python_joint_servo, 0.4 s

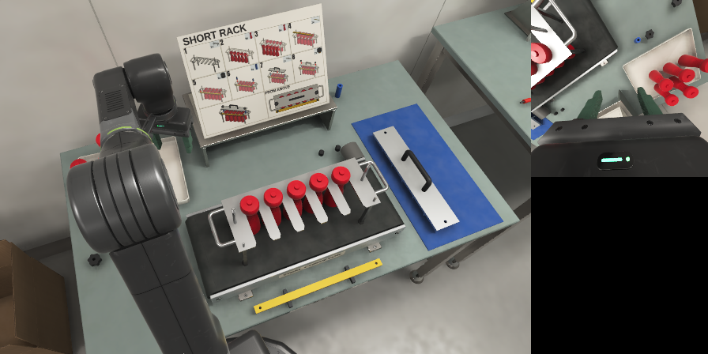R joints 9 38 69 0 73 29, 597 -149 322, -1 0 -100, 62 79 -1, 64. Torso joints 467. Base. Camera 40 -63 1082, 42 -26 -87, -51 -86 1
arm.servo_j([0.152, 0.657, 1.208, -0.005, 1.280, 0.514])
arm.gripper.move(0.064)
torso.move(0.467)
base.move(0.000, 0.000, 0.000)

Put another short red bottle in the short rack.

arm.servo_j([0.058, 0.812, 0.948, 0.000, 1.380, 0.335])
